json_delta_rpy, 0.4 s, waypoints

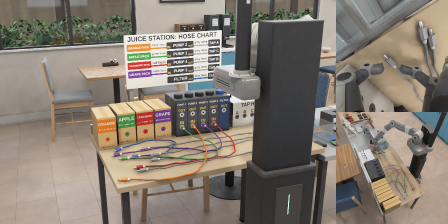R 536 -375 834, -3 8 -100, -86 50 7, 35, tips 0 -30 158, 30 125 157, 0 28 160, -30 124 157. Base. Camera -1181 764 1508, 92 -28 -29, -30 -96 -2

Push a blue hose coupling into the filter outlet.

{"arm": {"position": {"x": 1.8, "y": -0.4, "z": -25.3}, "rotation": {"roll": -0.4, "pitch": -0.2, "yaw": 0.2}, "grip": 0.22, "thumb": {"thumb_x": 0.0, "thumb_y": 0.3, "thumb_z": 0.0}, "index": {"index_x": 0.0, "index_y": -0.3, "index_z": -0.4}, "middle": {"middle_x": 0.0, "middle_y": 0.1, "middle_z": -0.1}, "ring": {"ring_x": 0.0, "ring_y": 0.6, "ring_z": -0.8}}, "base": {"forward": 0.1, "left": 0.0, "turn_left": 0.0}}
